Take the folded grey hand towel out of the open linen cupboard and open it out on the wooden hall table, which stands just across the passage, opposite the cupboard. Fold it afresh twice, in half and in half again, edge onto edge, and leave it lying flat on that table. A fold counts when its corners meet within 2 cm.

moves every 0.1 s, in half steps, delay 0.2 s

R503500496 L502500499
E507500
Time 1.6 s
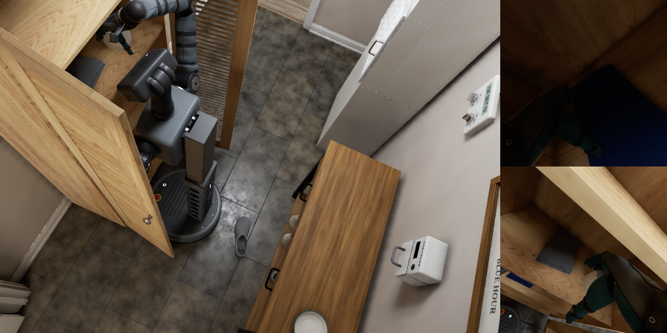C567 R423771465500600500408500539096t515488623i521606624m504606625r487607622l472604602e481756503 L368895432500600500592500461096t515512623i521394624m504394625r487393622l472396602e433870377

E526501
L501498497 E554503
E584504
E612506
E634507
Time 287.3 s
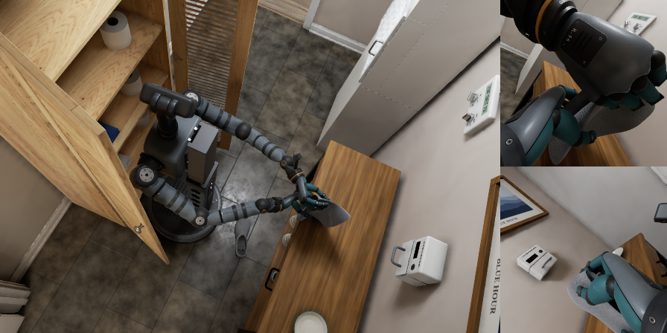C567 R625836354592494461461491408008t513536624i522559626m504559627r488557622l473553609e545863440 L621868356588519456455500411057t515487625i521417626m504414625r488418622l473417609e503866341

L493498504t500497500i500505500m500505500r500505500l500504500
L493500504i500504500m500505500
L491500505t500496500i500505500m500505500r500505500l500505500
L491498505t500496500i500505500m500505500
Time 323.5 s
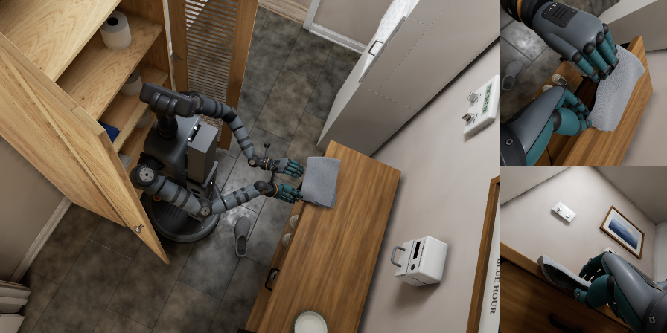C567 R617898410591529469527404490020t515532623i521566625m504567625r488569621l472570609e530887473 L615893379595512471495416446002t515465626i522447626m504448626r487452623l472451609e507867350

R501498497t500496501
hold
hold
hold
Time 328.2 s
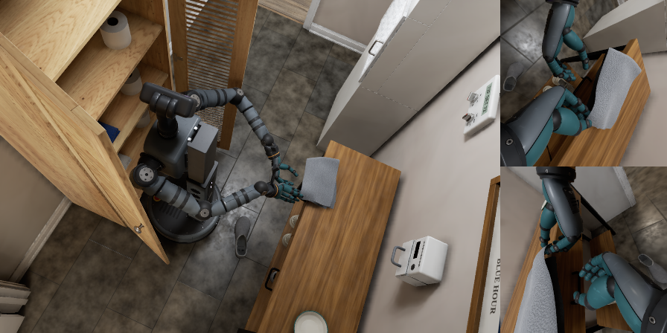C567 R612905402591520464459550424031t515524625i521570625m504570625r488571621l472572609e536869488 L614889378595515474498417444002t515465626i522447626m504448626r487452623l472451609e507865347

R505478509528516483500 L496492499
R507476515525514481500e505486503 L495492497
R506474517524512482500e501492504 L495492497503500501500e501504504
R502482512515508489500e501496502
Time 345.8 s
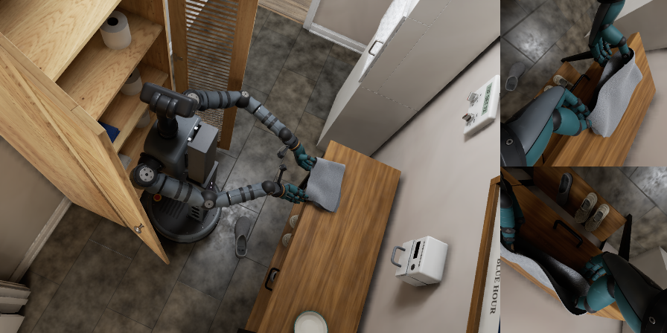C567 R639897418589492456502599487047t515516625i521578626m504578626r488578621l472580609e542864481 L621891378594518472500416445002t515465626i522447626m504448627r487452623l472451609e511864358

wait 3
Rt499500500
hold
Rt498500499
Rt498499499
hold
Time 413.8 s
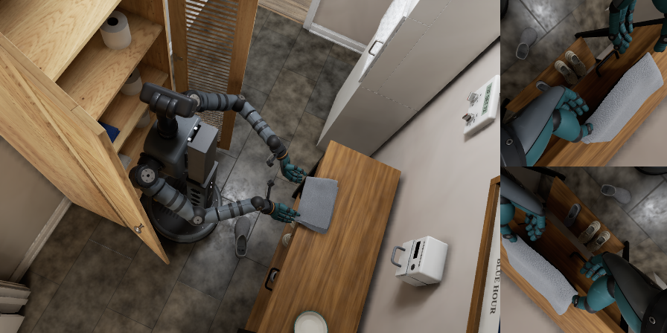C567 R619897402591507458483597481047t515516625i521578626m504578626r487578622l472580609e539871480 L612899357596507472497405468029t515475625i521431626m504431626r487431622l473429610e501874344

L473500500504496499500t500508500i500492500m500492500r500493500l500492500
L463504495508494498500r500493500
L459508490511492496500e464524472
L463512478515492499500
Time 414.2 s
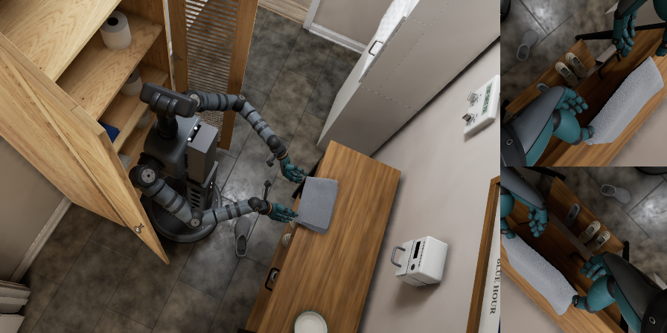C567 R619897402591507458483597481047t515516625i521578626m504578626r487578622l472580609e539871480 L607899358596507475497406465043t515482625i521424626m504424626r487424622l473421610e496877340

L472514471513494500500
L484508478508496499500
hold
hold
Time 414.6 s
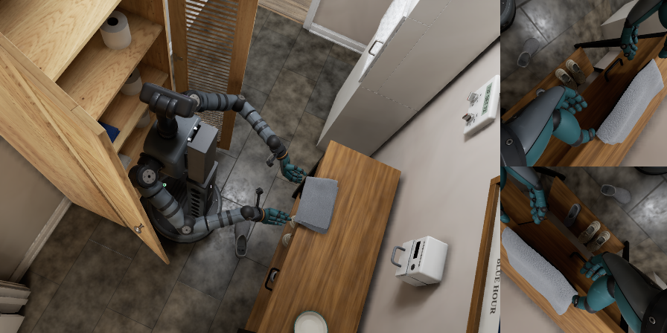C567 R619897402591507458483597481047t515516625i521578626m504578626r487578622l472580609e539871480 L601902353598508480499410457046t515483625i521423625m504423626r487423622l473420610e490879334

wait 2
Rt500497501i499504501m500496498r500499499
Rt500488501i497513501m501480487r501486494l501494500
Rt500479500i495519500m501471471r501469478l504474492
Rt501476498i495523497m502471457r502466459l507459471
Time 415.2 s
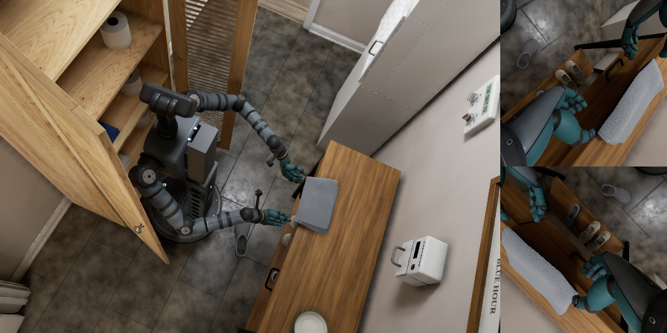C567 R619897402591507458483597481049t515514625i521580626m504576624r487577621l472580609e539871480 L601902353598508480499410457046t515483625i521423625m504423626r487423622l473420610e490879334

Rt501482497m501485463r503477456l505467456
Rm500495481r502492469l503485460
Rt500497499m501498493l501498480
Rm500500497r500499494l501501493
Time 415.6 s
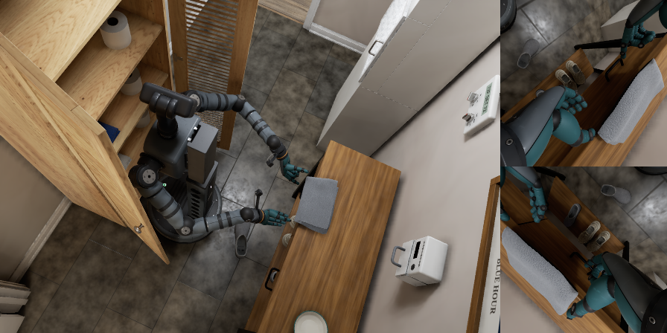C567 R619897402591507458483597481070t515490624i516604624m506544579r490540577l478538574e539871480 L601902353598508480499410457046t515483625i521423625m504423626r487423622l473420610e490879334

Rm501500497r500500496l500501497
Rr500500498
Rr500500499
Rr500500499
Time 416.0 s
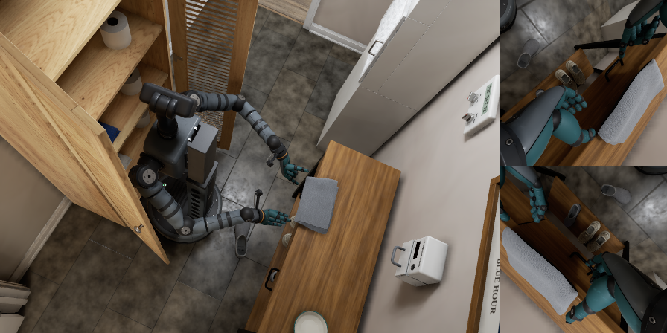C567 R619897402591507458483597481072t515488623i515605624m506543575r490540567l479539561e539871480 L601902353598508480499410457046t515483625i521423625m504423626r487423622l473420610e490879334

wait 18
Rt500510502i500488502 L495490491512510498500
Rt500516502i500483502 L492480482522522497500r500499500
Rt500516501i500484501 L491478478526526496500e491506497
Rt500511500i500488500 L491478480526526496500e494502494
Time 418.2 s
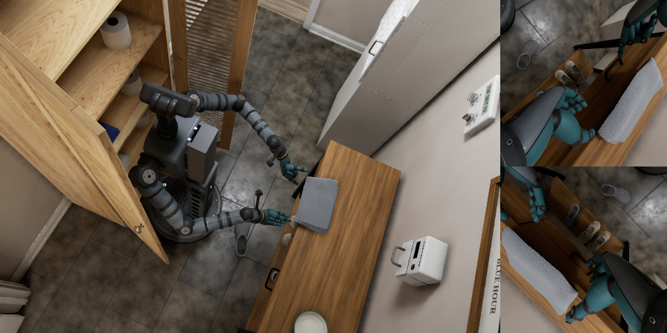C567 R619897402591507458483597481064t515492624i515599625m506543575r490540566l478540560e539871480 L601901352596509475496413452046t515483625i521423625m504423626r487423622l473420610e489880334

Rt500509500i500489500 L491478480528526495500e494496489
Rt500512500i500488500 L491478480527526493500e494498494
Rt500512500i500488500e498506494 L491478480525524494500e492502496
Rt500510500i500495500 L489480480527524493500e494500494
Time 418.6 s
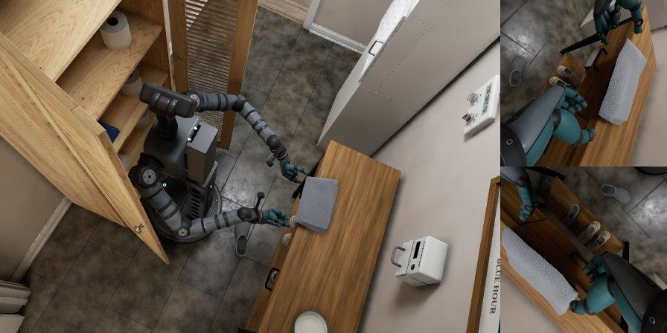C567 R619897402591507458483597481040t515508625i515582626m506543575r490540566l478540560e539871480 L599896346590513459482424437046t515484625i521423625m504423626r487422622l473420610e487880332

Rt500508500i500495500 L489480480527524493500e496498493
Rt500501499i500495499m500500499l500500499 L489480480527522493500t500501500i500499500m500499500l500499500e496496493
Ri500498500 L489482480527522493500e496498493
Rt500501500i500499500 L491482480529522493500e498496492
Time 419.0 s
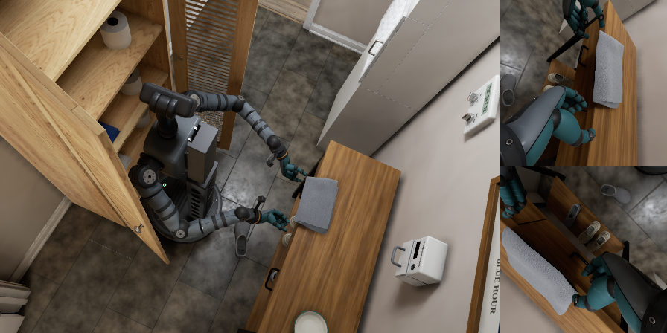C567 R619897402591507458483597481022t515521625i515572625m506543574r490540566l478540560e539872480 L597891341581519445464442427047t515484625i521422625m504422626r487422622l473420610e485880330

Rt500508499i500495499m500500499r500501499 L491482480529522493500e498496494
Rt500501500i499500500m500500501r500501500l501500500 L491482480529522493500r500499500e498494494
Rt500502500i500498500m500500501 L491484480529522493500e498496494
Rt500498501i500503501r500500501 L492484482527520491500e500494494
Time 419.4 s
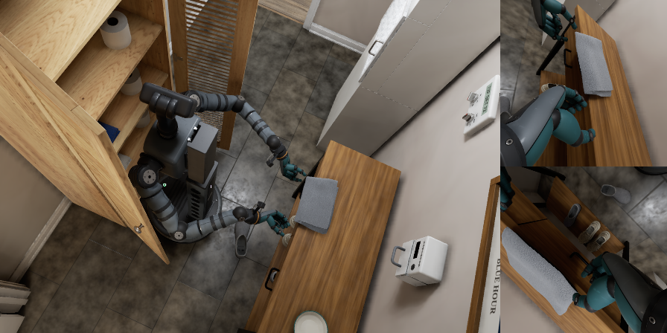C567 R619897402591507458483597481018t515523624i515569625m506543573r490540565l478540559e539872479 L595888337573527438451459424048t515484625i521422625m504422626r487422622l473419610e484879329

L494488489517512494500e501494496
hold
hold
hold
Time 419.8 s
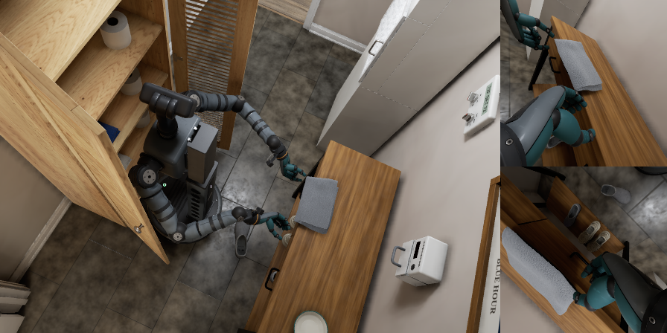C567 R619897402591507458483597481020t515522625i515571626m507543574r490540566l479540559e539872480 L594886334567534435440473424048t515485625i521422625m504422626r487421622l473419610e483878327

L503494491511508494500t500502500i500498500m500498500r500498500l500498499
L508486480524516490500e511500507
L509482476530520488500e512494505
L510482478530520488500l500499500e513490502
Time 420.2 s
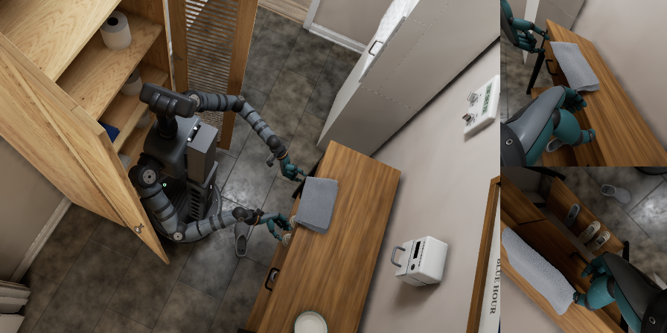C567 R619897402591507458483597481020t515522625i515571626m507543574r490540566l479540559e539872480 L595885331565538434435482426050t515486625i521420625m504420626r487420622l473418609e484879328

L508484480530518488500e512492505
L508484480529518486500e511496509
L508486479529518486500e512494505
L506486481526516489500e512494505
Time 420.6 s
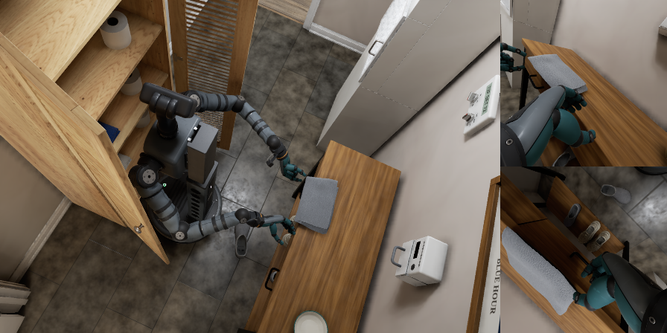C567 R619897402591507458483597481020t515522625i515571626m507543574r490540566l479540559e539872480 L597882327559547434424505435052t515486625i521420625m504420626r487419622l473417609e486877329

L503492489517510493500
L499496498
hold
hold
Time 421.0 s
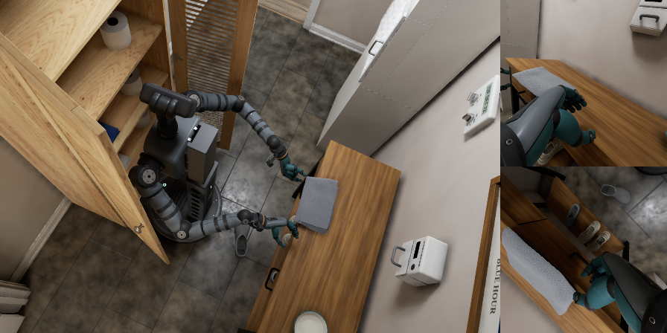C567 R619897402591507458483597481020t515522625i515571626m507543574r490540566l479540559e539872480 L599880324557552437420518443052t515486625i521420625m504420626r487419622l473417609e488877330

R492498496 L499494492513506496500e505490496
R488498489498498501500 L505490484526512489500e510488499
R483500480496498501500 L506488481529516486500e511490503
R481498473494500502500 L506488485531516486500e512492505
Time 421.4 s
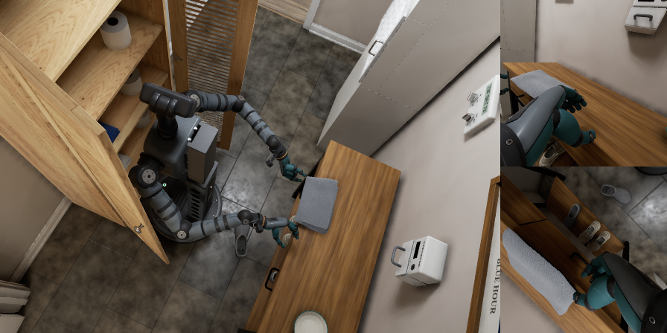C567 R618897401591507459483596480020t515522625i515571626m507543574r490540566l479540559e539873479 L600879322556557440418529451052t515486625i521420625m504420626r487419622l473417609e488876329

R478498463494500502500 L506488485531514486500e511492503
R476498457493500504500 L506488485531514486500e510494505
R473498450493500504500 L506490485532514488500e510492505
R474498445493500504500 L506492487530512488500e511492507
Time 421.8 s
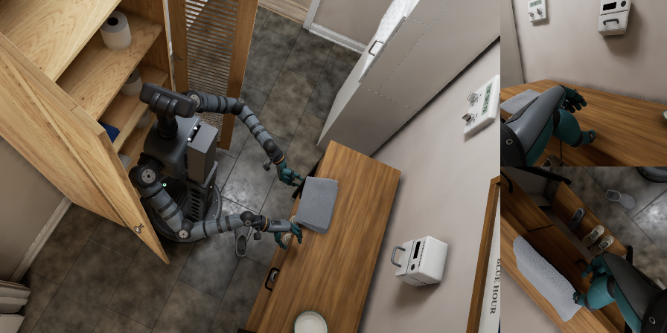C567 R614897394591508459481595476020t515522625i515571626m507543574r490540566l479540559e539875476 L601877319556564447417545467052t515486625i521420625m504420626r487419622l473417609e490874330

R472498440491500505500 L506492487529512486500e510492505
R474496439490500503500 L505490488530512484500e510494505
R474498439490500503500 L505490488531512486500e509492503
R476498438491500505500 L505492490531512486500e510492505
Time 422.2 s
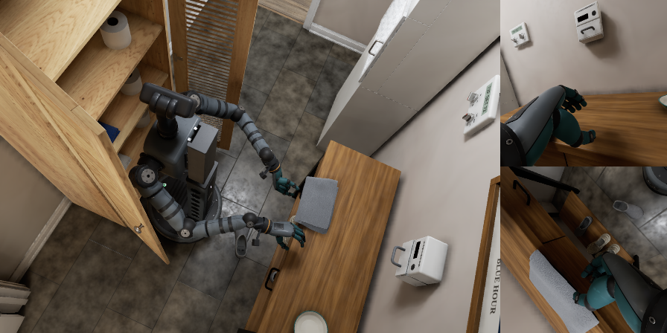C567 R608896379591508458478592469020t515522625i515571626m507543574r490540566l479540559e539878467 L603875317559570459421561490052t515486625i521420625m504420626r487419622l473417609e492873331

R476498440491500505500 L506494492531512486500e510492505
R479498442491500505500 L506494494533510485500e511494507
R480498445491500505500 L506492494533510485500e511492507
R484496451492500502500 L506494494529510486500e511492507
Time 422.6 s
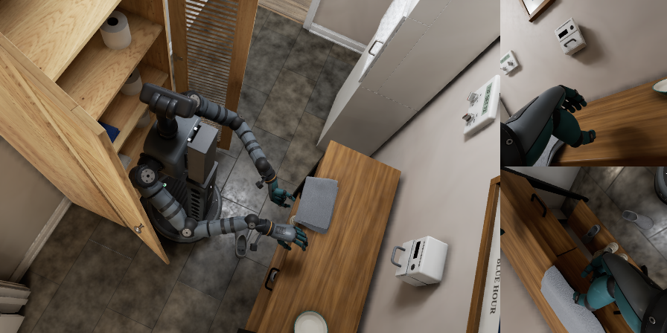C567 R603896366590509458474589463020t515522625i515571626m507543574r490540566l479540559e539880457 L605874315564572472428569513052t515486625i521420625m504420626r487419622l473417609e494872331

R489498459494500502500 L503496497516506491500e506498506
R491498467495500504500
R494498477
R497498484498500501500 L496498501500500500500
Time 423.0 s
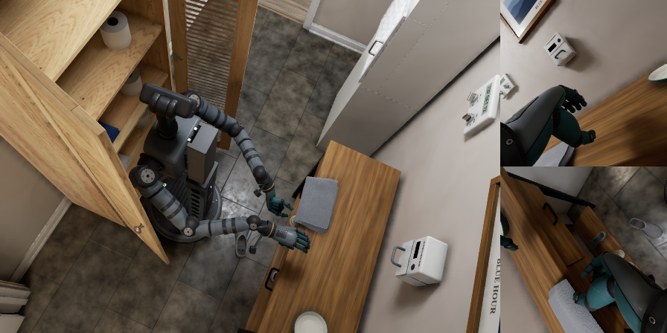C567 R601896358590509458472587459020t515522625i515571626m507543574r490540566l479540559e538880449 L607874315567571477433571523052t515486625i521420625m504420626r487419622l473417609e495871332

hold
hold
R499500503
hold
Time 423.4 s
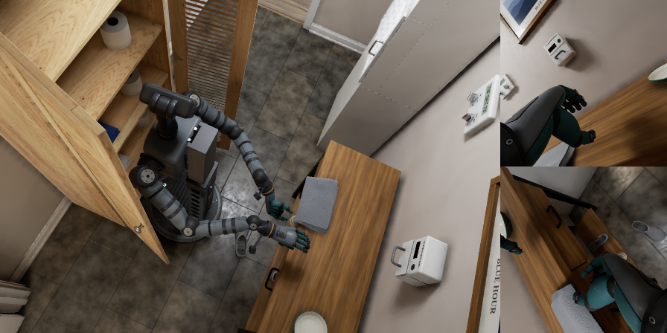C567 R601896355590509458472586458020t515522625i515571626m507543574r490540566l479540559e538880447 L606874314567571477433571523052t515486625i521420625m504420626r487419622l473417609e494871332

hold
hold
L499500503
R499500503 L499498504
hold
L497498503
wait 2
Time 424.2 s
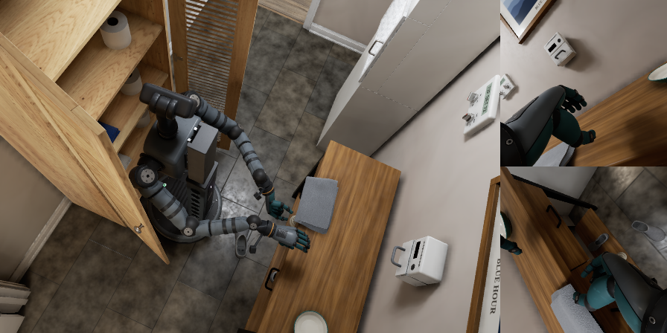C567 R601896355590509458472586458020t515522625i515571626m507543574r490540566l479540559e538880447 L607874315567571477433571523052t515486625i521420625m504420626r487419622l473417609e495871332

R515496493498500501500
R533492485t500502500i500499500
R539492483
R533494485t500504500i500496500
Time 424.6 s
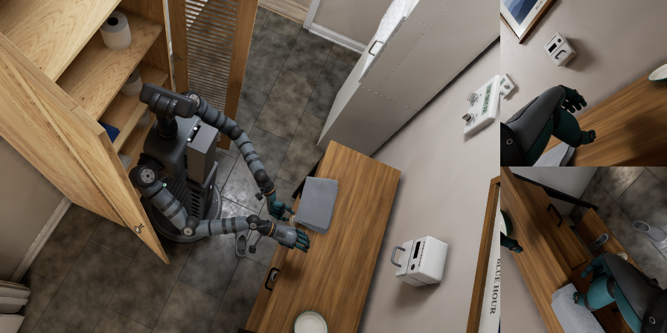C567 R605895354590509458472586458020t515522625i515571626m507543574r490540566l479540559e539878445 L606874315567571477433571523052t515486625i521420625m504420626r487419622l473417609e495871332

R524496490t500505499i500496499m500500499r500500499
R515498495t500509498i500491498m500500498r500500498l500500499
Rt500502499i500498499m499500500r499500500l500499500
Rt500505499i500495499m500500499r500500499l500500499
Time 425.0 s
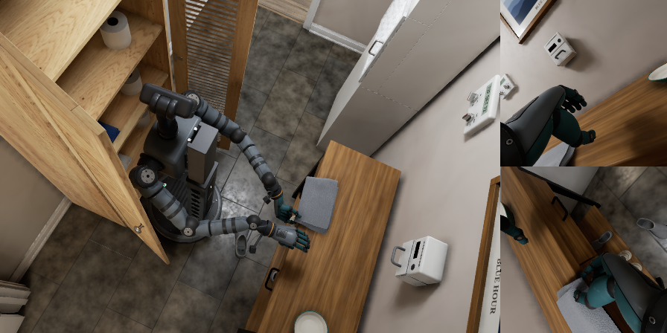C567 R611895351590509458472586458012t515528624i516566625m507543574r490540565l479540559e541873440 L606874315567571477433571523052t515486625i521420625m504420626r487419622l473417609e495871332

Rt500496501i500504501m500500501r500500501l500500501
R499500503t500502500i500498500r500500499l501500500
Rt499498501i499502501r500500501l500500501
Rt500503501i500497501
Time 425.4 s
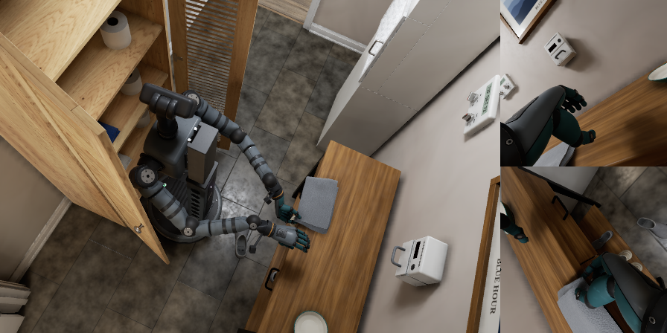C567 R612895351590509458472586458010t515530624i516565625m506543574r490540565l479539559e541873439 L606874315567571477433571523052t515486625i521420625m504420626r487419622l473417609e494871332

Rt500503501
Rt500505500i500495500
Rt500506500i500493500
Rt500506500
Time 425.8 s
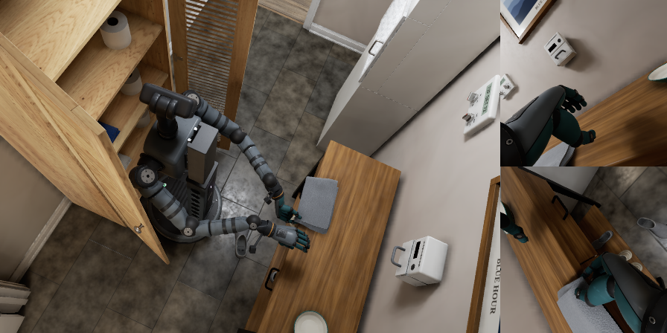C567 R612895351590509458472586458006t515532625i516562626m506543574r490540566l479539560e541873439 L606874315567571477433571523052t515486625i521420625m504420626r487419622l473417609e494871332

Rt500505500i501494500
Rt500506499i501493499
Rt500508499i501492499
Ri501492499
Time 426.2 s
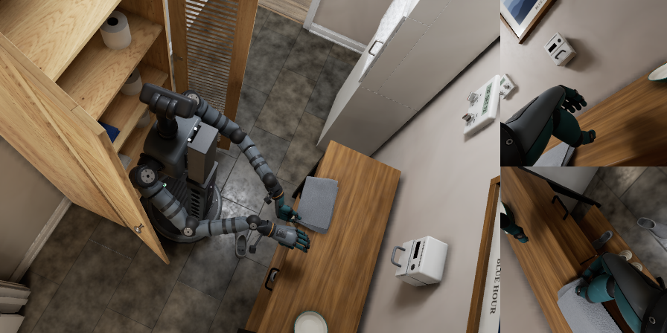C567 R612895351590509458472586458000t515535625i516557626m506543574r490540566l479539560e541873439 L606874315567571477433571523052t515486625i521420625m504420626r487419622l473417609e494871332

Rt500504499i501492498
Rt500511497i501491497
Rt501517495i502487496m500500498r500500498l500500498
Rt502523493i503484494m500500497r500500497l501500497
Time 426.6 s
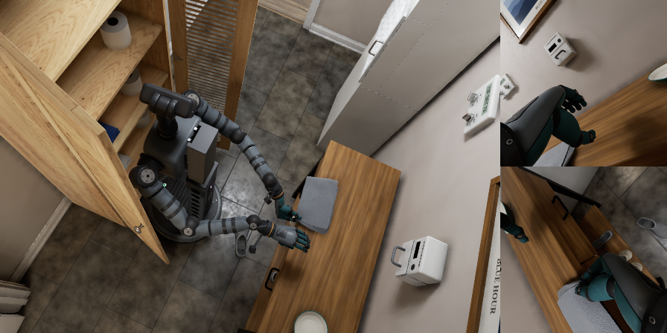C567 R612895351590509458472586458000t515533626i516552626m506543574r490540566l479539560e541873439 L606874315567571477433571523052t515486625i521420625m504420626r487419622l473417609e495871332

Rt502524492i503483493m500500497
Ri503483493m500500497r500500497l501501497
Rm500500497r500500497
Rm500500497l500500498
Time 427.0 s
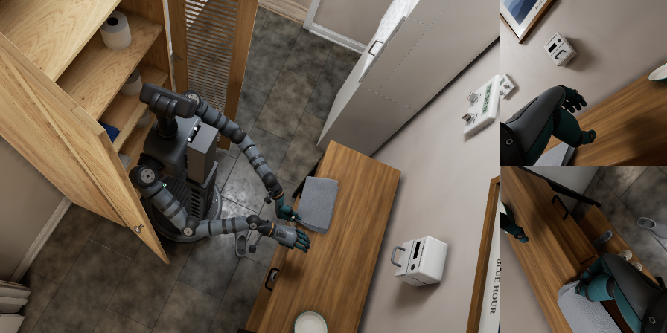C567 R612895351590509458472586458000t517536626i519553626m506543570r490540562l479540556e541873439 L606874315567571477433571523052t515486625i521420625m504420626r487419622l473417609e495871332

Rm500500497r500500497l500500498
Rm500500497l500500498
R496498501m500500497r500501497l500501498
R498490501496500501500m500500497l500501498
R498480501492498502500r500501498
R501470502485496507500m500501498l500501498
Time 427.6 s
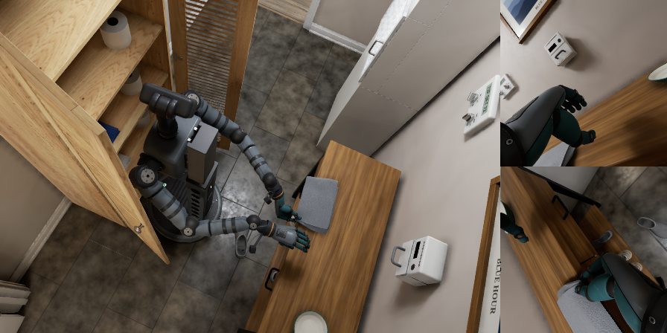C567 R612894351590509458471586457000t516536626i518553626m506543565r490541558l479541553e541873439 L606874315567571477433571523052t515486625i521420625m504420626r487419622l473417609e495871332

R506462504478492509500r499501499e507490508
R509454510470490512500e509488514
R510452511470490512500m500501499r499501499
R505470509481494506500r500502499
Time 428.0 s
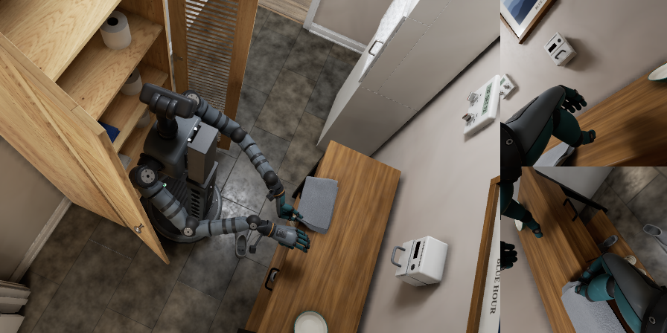C567 R613887352592509461468575442000t516536626i518553626m506544563r490542557l478542551e542872442 L606874315567571477433571523052t515486625i521420625m504420626r487419622l473417609e494871332

R501488504
R499498503498500501500
hold
hold
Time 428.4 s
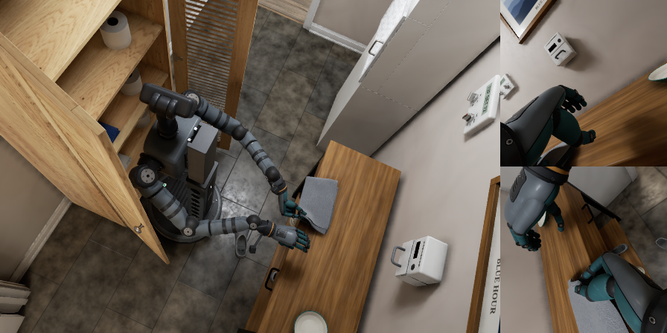C567 R614883353592509463468569435000t517536626i518553626m506545562r490543556l478542551e542872443 L606874315567571477433571523052t515486625i521420625m504420626r487419622l473417609e494871332

R507478508486494502500e506492504
R518458515473486507500e508490510
R521452519468486511500e504494507 L497498505
R519454521466486511500e499502503 L497496505
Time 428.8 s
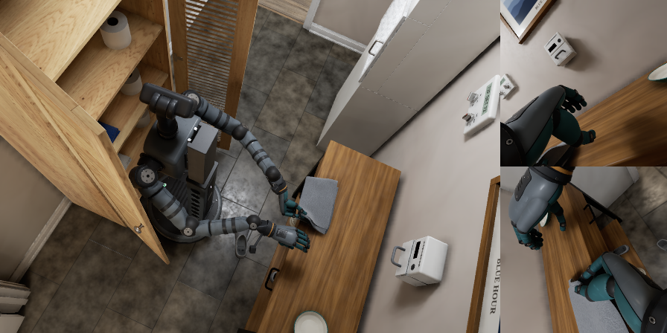C567 R616880354594508466469564429000t517536626i518553626m506545562r490543556l478542551e543871445 L606874315567571477433571523052t515486625i521420625m504420626r487419622l473417609e494871332

R521458525468486511500e496506501 L498498507502498499500
R522462529467486509500e500502506 L497500509
R523464531467484509500e503498510 L495502510497496499500
R524464534467484509500e503498510 L496502514495494497500
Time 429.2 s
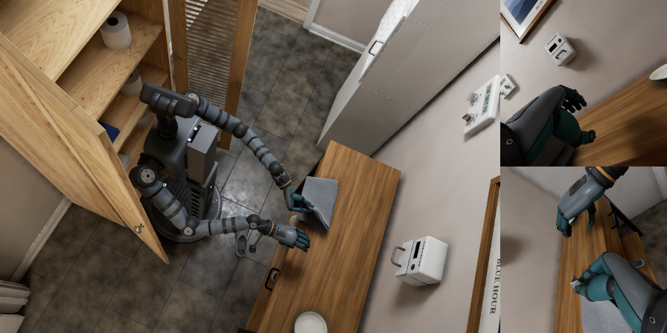C567 R622869360596508475474538411000t518536626i518553626m506545562r490543556l478542551e543872446 L606873316567571478433571523052t515486625i521420625m504420626r487419622l473417609e494871332

R525464538467484509500e506494511 L495504516
R526468542470484510500e506492513 L494506521497496497500
R524472543470484510500e504496511 L495508525497494497500
R525478544467484509500e501500510 L495508525496494499500
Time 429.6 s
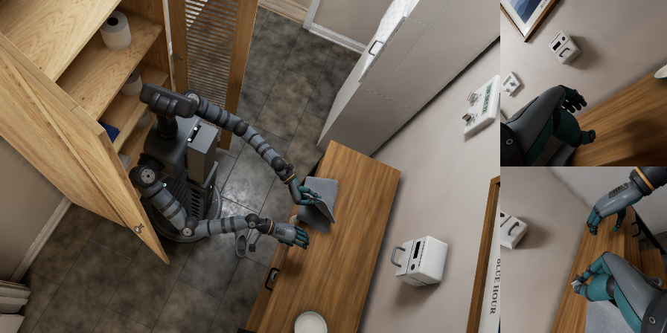C567 R628862368598511485483513402000t518536626i518553626m506545562r490543556l478542551e544871450 L606875320569569478433572518052t515486625i521420625m504420626r487419622l473417609e493874333

R526486546467484509500e499504509 L497508528496494499500
R527492552467484509500e496508508 L497510530495492497500
R529494556467484509500e496508508 L497510535495492497500
R529492558467484509500e497506505 L496510539497492497500e499504504
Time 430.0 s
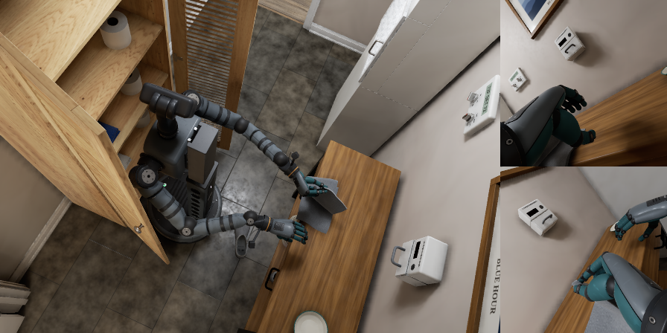C567 R634859377599515492493491401000t519535626i518553626m506545562r490543556l478542551e543872453 L606876325571568479433573513052t515486625i521420625m504420626r487419622l473417609e492876334

R526494555467484509500e495510497 L498514545497492497500e501506508
R522496550469484508500e496508495 L500512544495494497500
R519496540471486507500e499502496 L499516549495492497500
R514496531473488507500e501496496 L499518549495492497500
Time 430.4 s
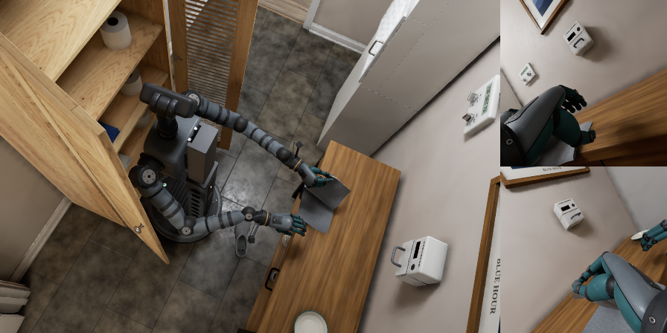C567 R641858390598521500507467406000t520535626i518552626m506545562r490543556l478542551e542874454 L606879334573565481434575507052t515486625i521420625m504420626r487419622l473417609e492879336

R509496522478492505500e503494495 L500524551494492496500
R506498517485494505500e503496497 L502528552494490496500e504510520
R504498513487496504500e503496495 L501534556495490497500e511504513
R502496508487496504500e502496493 L503534556495492497500e510502518
